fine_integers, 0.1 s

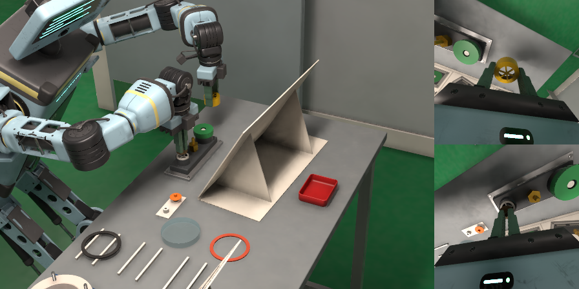R 534 -81 84, 0 0 -100, 42 91 0, 8. L 564 143 116, 0 0 -100, 5 100 0, 47. Base. Camera 1087 -1619 1205, -23 79 -57, 97 25 -4
53367,-8054,8445,6755,30632,-49,754,56414,14266,11593,709,31402,24,4659,0,0,0

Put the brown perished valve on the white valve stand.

53597,-11547,10043,6773,30640,-52,0,56435,14212,11590,708,31402,28,3668,-1,2,-1
